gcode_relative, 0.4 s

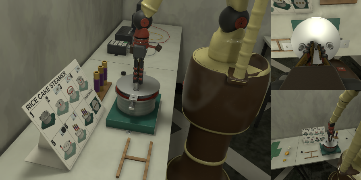R 403 203 202, 0 0 -100, 11 -99 0, 15. Base. Camera 141 1211 760, 22 -83 -51, -95 -30 6

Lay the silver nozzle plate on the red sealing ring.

G91 G1 X0.2 Y-0.8 Z-0.6 A0.0 B0.0 C0.0 S0.0
